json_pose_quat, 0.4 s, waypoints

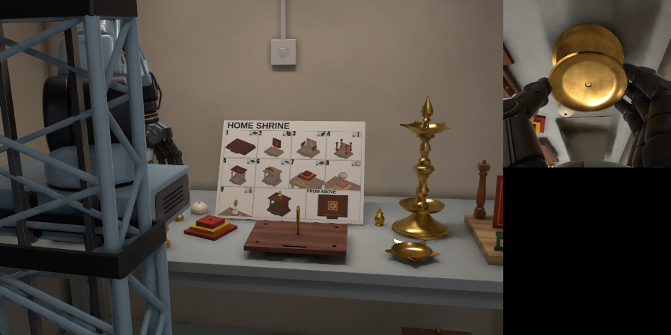R 778 223 87, 1 -17 -99, 100 -5 2, 105, tips 0 -64 176, 30 54 178, 0 65 178, -30 57 178. Camera -702 -481 521, 93 26 -25, 26 -96 -2
{"arm": {"position": [0.778, 0.223, 0.087], "rotation": [0.064, 0.722, 0.687, -0.055], "gripper": 0.105, "thumb": [0.000, -0.064, 0.176], "index": [0.030, 0.054, 0.178], "middle": [0.000, 0.065, 0.178], "ring": [-0.030, 0.057, 0.178]}}

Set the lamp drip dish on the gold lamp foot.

{"arm": {"position": [0.778, 0.223, 0.086], "gripper": 0.091, "thumb": [0.000, -0.047, 0.176], "index": [0.030, 0.045, 0.178], "middle": [0.000, 0.056, 0.179], "ring": [-0.030, 0.047, 0.178]}}
